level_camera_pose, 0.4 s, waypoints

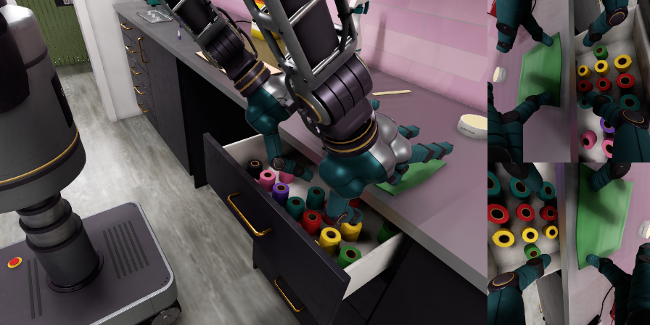R 283 445 466, 49 82 29, 71 -57 42, 84, tips 0 -58 232, 37 160 211, 0 55 234, -37 160 211. L 197 446 604, 69 70 -20, -70 57 -42, 81, tips 0 56 232, 37 -165 206, 0 -53 235, -37 -165 206. Camera 639, 1 61 79, 100 -1 0
R571611367549582529571443542084t500500500i500500500m500500500r500500500 L549612401569570480430557458081t500500500i500500500m500500500r500500500

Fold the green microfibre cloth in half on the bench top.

R571612367549582529571443542083t500501500i500507494m500499500r500506494 L549612401568570480429557458079t500499500m500502500
